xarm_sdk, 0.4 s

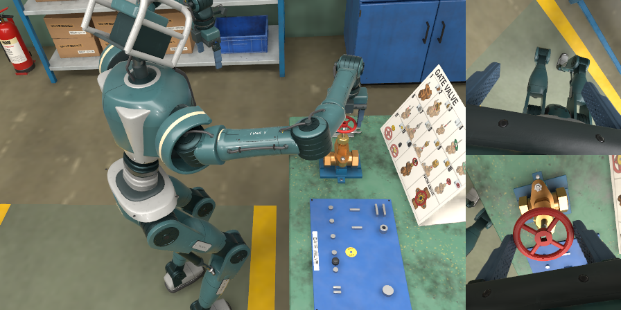R 520 -288 195, 0 0 -100, 80 -61 0, 77. L 314 161 287, 0 0 -100, 0 -100 0, 110. Base. Camera -250 -1054 1196, 31 62 -72, 84 -53 -9
right.set_servo_cartesian([519.7, -288.2, 194.8, -180.0, 0.1, 52.8])
right.set_gripper_position(594)
left.set_servo_cartesian([313.7, 160.7, 286.6, -180.0, -0.1, 0.1])
left.set_gripper_position(850)
base.move(0.0, 0.0, 0.0)

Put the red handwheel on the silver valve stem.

right.set_servo_cartesian([519.3, -289.0, 186.2, -180.0, 0.1, 52.3])
right.set_gripper_position(528)
left.set_servo_cartesian([313.6, 160.7, 286.6, -180.0, -0.1, 0.1])
base.move(-0.2, -0.1, 0.0)
